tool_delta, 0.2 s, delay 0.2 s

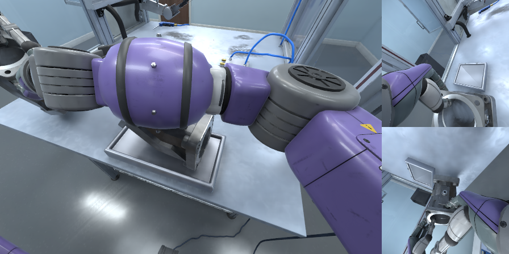R -334 127 292, -75 -40 52, -42 90 9, 96, tips 15 -12 123, 21 106 124, 4 105 125, -13 108 121. L -420 123 365, -8 99 -8, 47 -3 -88, 16, tips 13 -32 124, 17 -63 126, 3 -63 126, -13 -58 122. Camera 350, 0 77 64, 100 0 0

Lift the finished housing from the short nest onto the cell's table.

R488503498500498504500i500500500m497507500r500477503 L496509494502501499485t506465483i503524490m501511495r501506498
